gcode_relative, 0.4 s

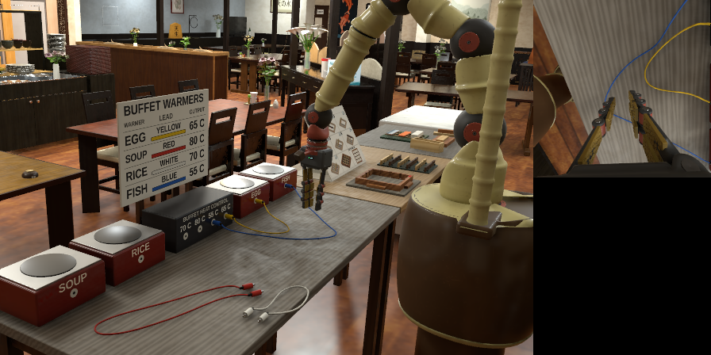R 498 7 112, 0 0 -100, 99 -16 0, 28. Base. Camera -243 1490 674, 50 -82 -28, -84 -54 4

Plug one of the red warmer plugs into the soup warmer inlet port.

G91 G1 X-21.7 Y32.3 Z-0.1 A0.1 B0.1 C-10.6 S27.5
